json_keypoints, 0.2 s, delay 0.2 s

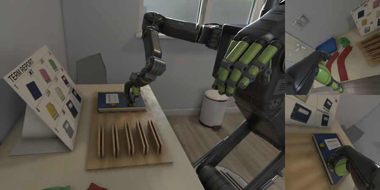R 468 -205 49, 0 0 -100, 41 -91 0, 2, tips 14 39 123, 25 59 126, 6 53 123, -10 42 57, -22 41 51. L 442 299 342, 0 0 -100, -100 0 0, 96, tips 15 12 123, 21 -106 124, 4 -106 125, -13 -107 122, -28 -104 102. Base. Camera 760 540 466, -38 -82 -43, -92 39 6
{"right": {"points": [468.1, -204.7, 169.0, 463.8, -194.7, 49.0, 472.6, -214.5, 49.0], "thumb": [13.6, 39.1, 123.3], "index": [24.8, 59.1, 126.0], "middle": [5.9, 52.5, 122.6], "ring": [-10.3, 41.6, 56.6], "little": [-21.9, 41.4, 51.1]}, "left": {"points": [441.9, 298.8, 461.8, 383.7, 298.6, 341.8, 499.7, 298.6, 341.7], "thumb": [15.0, 12.0, 123.1], "index": [21.1, -105.6, 124.2], "middle": [4.0, -106.2, 125.3], "ring": [-12.6, -106.9, 121.5], "little": [-28.2, -104.4, 102.2]}, "base": [0.0, 0.0, 0.000]}

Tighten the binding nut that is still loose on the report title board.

{"right": {"points": [469.4, -205.4, 166.2, 467.1, -196.0, 46.1, 473.1, -215.1, 46.2], "thumb": [16.2, 47.0, 121.3], "index": [22.8, 52.8, 123.9], "middle": [6.0, 53.6, 123.6], "ring": [-10.3, 43.6, 55.6], "little": [-21.7, 41.9, 50.8]}, "left": {"points": [442.3, 299.1, 461.5, 384.2, 298.8, 341.5, 500.2, 298.8, 341.4]}, "base": [0.1, 0.0, 0.000]}
